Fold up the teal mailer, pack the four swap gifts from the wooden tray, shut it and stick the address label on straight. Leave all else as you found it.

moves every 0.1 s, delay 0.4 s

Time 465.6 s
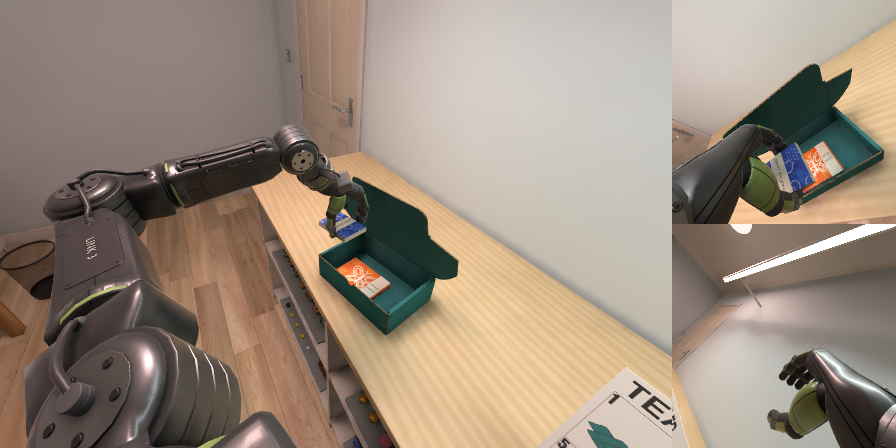C536 R624558228514543589507410542044t514517624i521577625m504577625r488577622l473580609e570544121 L503599383500600499424499435059t515489625i523416625m507416625r490457556l478458551e416560336 E549536

L512529508
L513530508
Re500500500 L512530508e518498511
L511531508
L510530508t499483498i500508500
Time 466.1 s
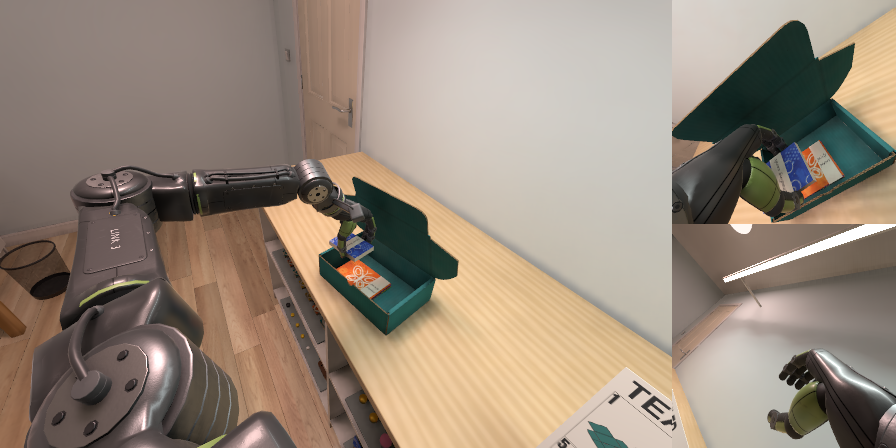C536 R624558228514543589507410542044t514517624i521577625m504577625r488577622l473580609e570544121 L509617387500600499424499435059t516489625i523416625m506416625r490457556l478458551e421559340 E549536

L507532506
L504529504
L502525502
L501519501
L500513500
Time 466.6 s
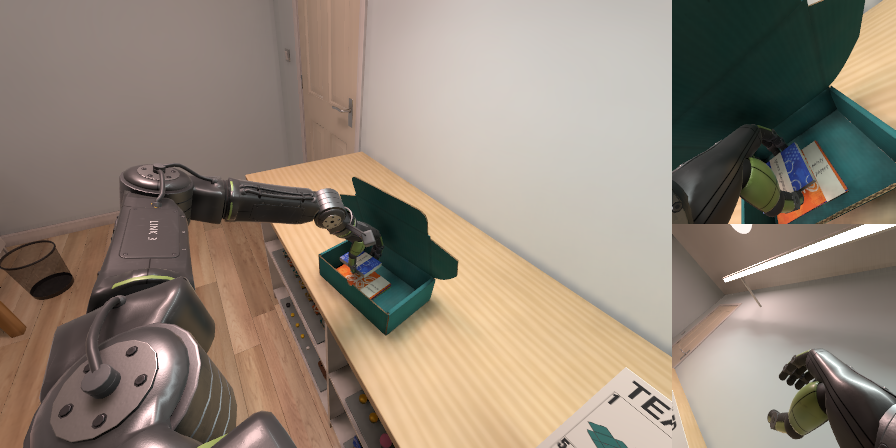C536 R624558228514543589507410542044t514517624i521577625m504577625r488577622l473580609e570544121 L516635391500600499424499435059t516489625i523416626m506416625r490457556l478458551e431560346 E549536

L499509500
L500507500
L500505499
L499504498e502498501
L499505499
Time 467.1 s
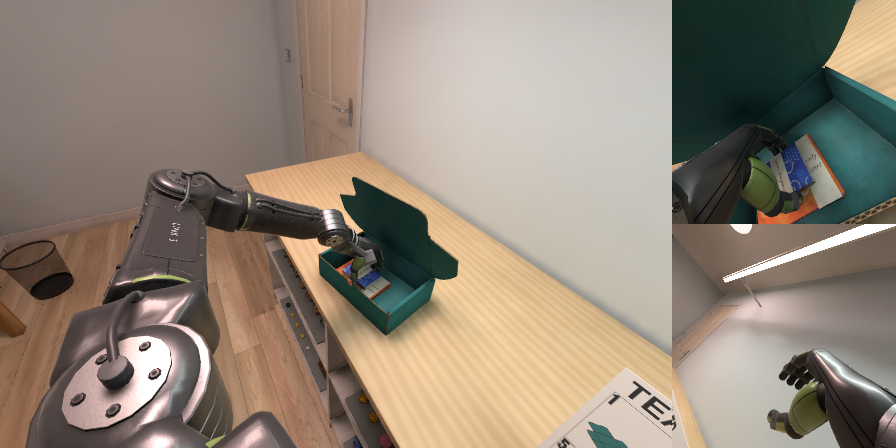C536 R624558228514543589507410542044t514517624i521577625m504577625r488577622l473580609e570544121 L517646392500600499424499435059t515489625i523416626m506416625r490457556l478458551e437563348 E549536

hold
hold
L498503499t501486499i500505500m500506499
L498501499t500495500i500502500m500502500
L498500499t500501500i500499500m500499500
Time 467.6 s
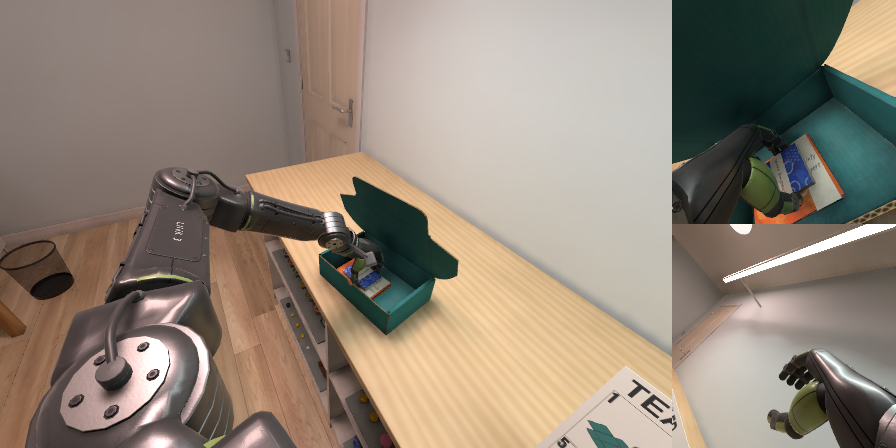C536 R624557228514543589507409542044t514517624i521577625m504577625r488577622l473580609e570544121 L517647393500600500424500435059t514490624i523416626m506416625r490457556l478458551e439562349 E549536

L499498499t500503500i500497500m500497500
L499495499t500505500i500495500m500495500
L500491500t501507500i500493500m500494500r500502504l500501501
L500486500t501505500i500496500l501502505
L499483500t501501500i500499500m500499501r500502507l500501504
L498479498r500500504l500501503
L496475497t500500499i500499500r500501506l501501505
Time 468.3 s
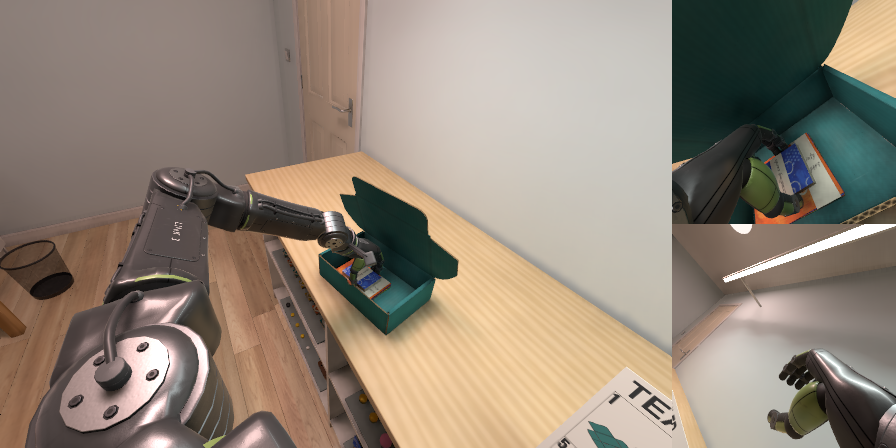C536 R624557228514543589507410542044t514517624i521577625m504577625r488577622l473580609e570543121 L517647392500600499424500435064t514492624i523414626m506414625r490457556l478458551e438562348 E549536

L494471495t500495500i500501500m500503500r500500503l501501504
L491469494t500498500i500502500m500502500r500500503
L489467492t500494501m500503500r500500501
L487467490t500499500i500503500m500501500
L486466490t500496500i500501500m500502500
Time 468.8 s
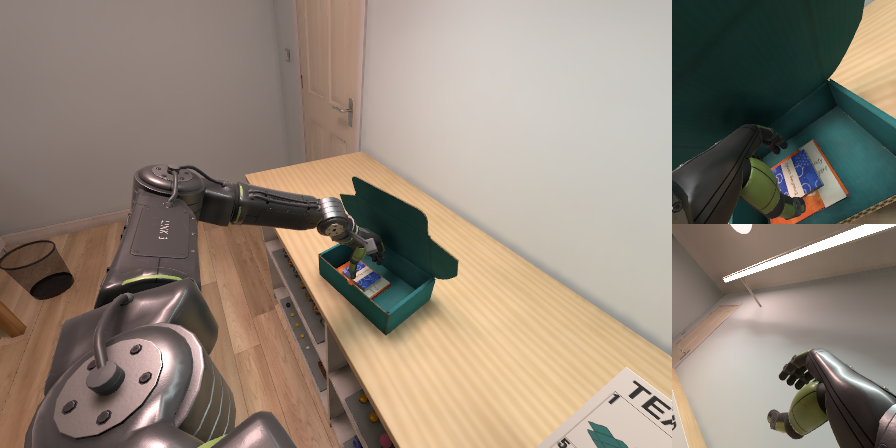C536 R624557228514543589507410542044t514517624i521577625m504577625r488577622l473580609e570543121 L517638392500600500424500435073t515497625i523409626m506410626r490459562l478460556e434560347 E549536

L485467490t500502500i500501500m501500500
L486469491t500502500
L488471492
L489472493
L490473493
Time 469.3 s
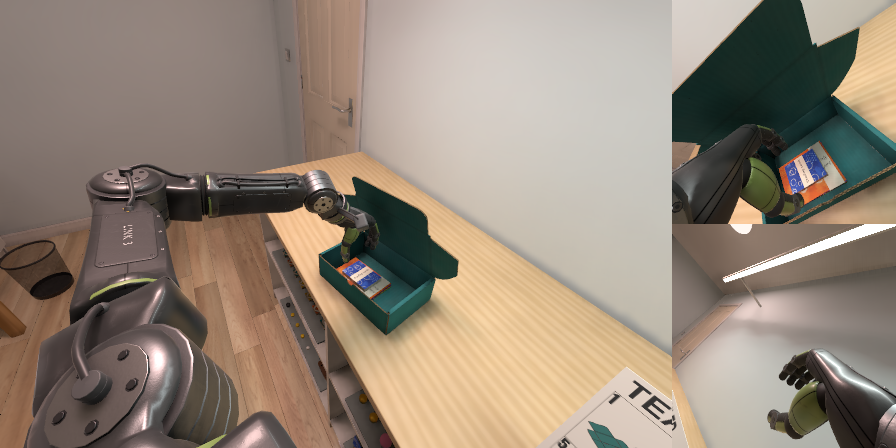C536 R624557228514543589507410542044t514517624i521577625m504577625r488577622l473580609e570543121 L510619388500600500424500435065t515492625i523412626m506413626r490460566l479461559e423559341 E549536

L491472495
L493470496
L495468497
L497466497
L498463498
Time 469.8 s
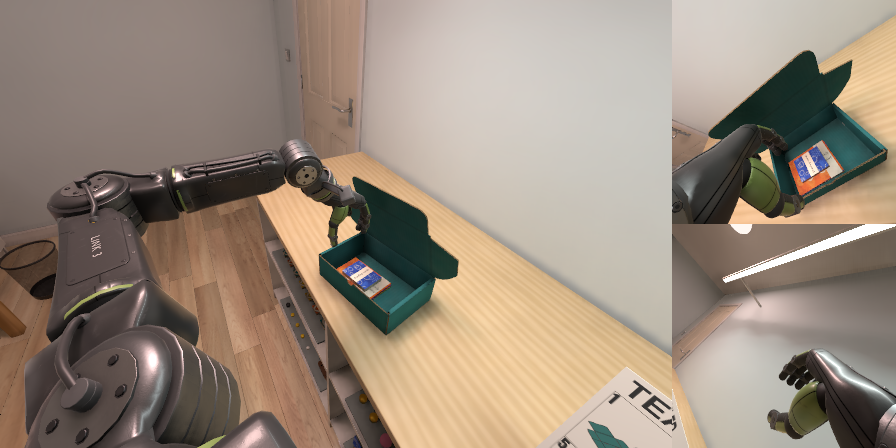C536 R624557228514543589507410542044t514517624i521577625m504577625r488577622l473580609e570543121 L504604384500600500424500435066t515494625i523412626m507413626r490460566l479461559e416560336 E549536

L498461499500499500500
L498458501
L499459501
L500474500
L500491500
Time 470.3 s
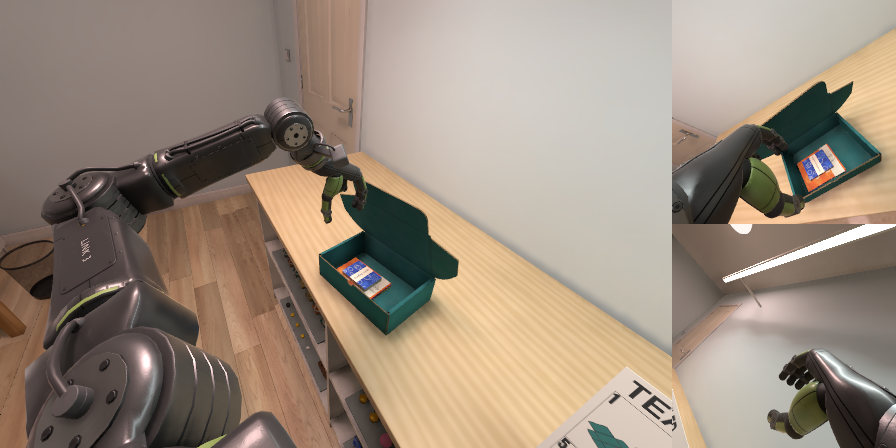C536 R624557228514543589507410542044t514517624i521577625m504577625r488577622l473580609e570543121 L501585382500600500424500435066t515494625i523412626m507413626r490460566l479461559e416559336 E549536

hold
hold
hold
hold
L499500499
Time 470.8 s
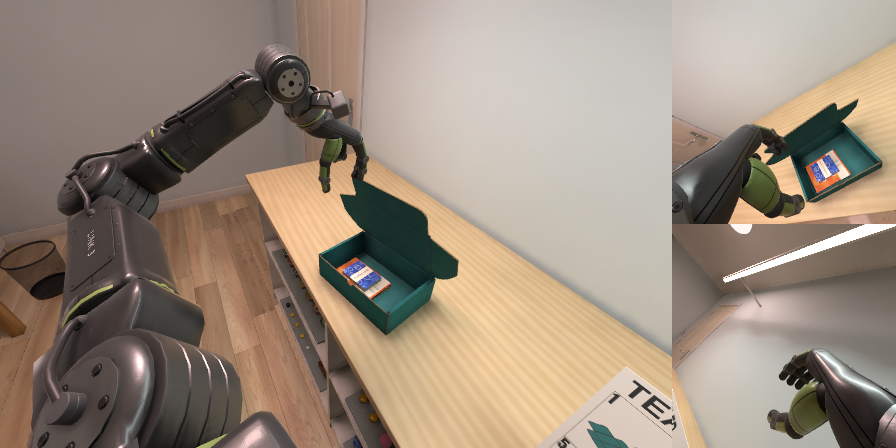C536 R624557228514543589507410542044t514517624i521577625m504577625r488577622l473580609e570544121 L501570382500600500424500435066t515494625i523412626m507413626r490460566l479461559e420555339 E549536

hold
L499499500
L499499500
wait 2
B500500496
B500500489
B500500481
B500500473
